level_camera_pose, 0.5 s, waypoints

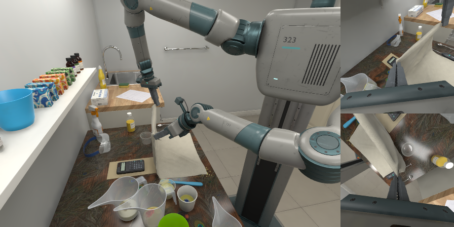R -83 453 998, 23 97 8, -77 13 62, 3. L -58 458 656, -66 64 39, 54 4 84, 3. Camera 1508, 0 46 89, 100 0 0
R479613499523597508423513562003 L486614414434564539554504584003

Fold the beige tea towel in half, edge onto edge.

R494627502522597510423511562000 L502628416443572540559503581005
